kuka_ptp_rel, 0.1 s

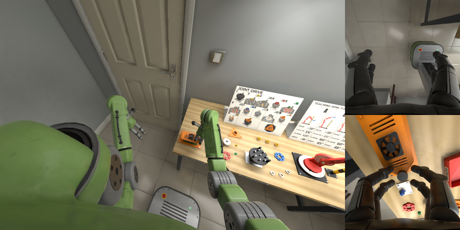R joints -21 20 8 80 128 137 166, 519 -25 59, 0 0 -100, 96 -29 0, 36, tips 19 -26 147, 18 26 146, -18 26 146, -18 -26 147. L joints 36 -40 89 65 61 -149 115, 355 394 165, 0 0 -100, 0 -100 0, 126, tips 18 74 147, 18 -74 147, -18 -74 147, -18 74 147. Torso joints 738. Base. Camera 104 28 798, 58 22 -79, 35 -94 0

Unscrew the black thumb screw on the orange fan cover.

R: GRIP(36.6)
